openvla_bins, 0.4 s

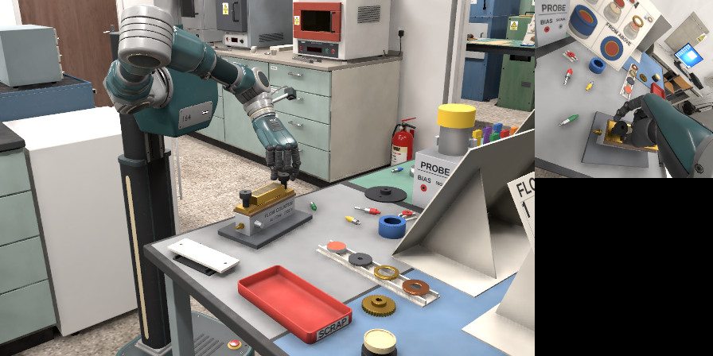R 37 -7 1225, 2 94 34, 56 27 -79, 3, tips -2 34 124, 31 61 126, 7 43 72, -9 40 65, -21 39 58. Base. Camera 524, -2 -94 -34

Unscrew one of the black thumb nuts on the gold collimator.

128 128 128 128 128 128 40 142 123 127 115 133 127 128 128 128 128 128 128 128 128 128 128 128 128
